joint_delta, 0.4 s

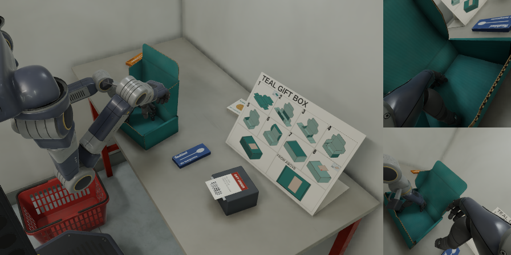R joints -52 19 47 120 12 -89 -22, 451 -56 1011, 16 20 -97, 85 46 24, 65, tips 15 2 125, 21 91 126, 4 72 125, -12 73 122, -28 75 109. L joints 22 8 -34 92 10 -61 -9, 489 112 815, 1 0 -100, -94 35 -1, 91, tips 15 7 124, 21 -98 126, 4 -101 124, -12 -99 122, -28 -99 105. Torso joints 634. Base. Camera -60 -914 1774, 47 59 -66, 78 -62 0

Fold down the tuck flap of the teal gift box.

R486674426462293461660477t500517500i500483500m500500500r500500500l500500500 L502493501485502513492496t500496501i500500500m500503501r500500500l500500500 B500500500
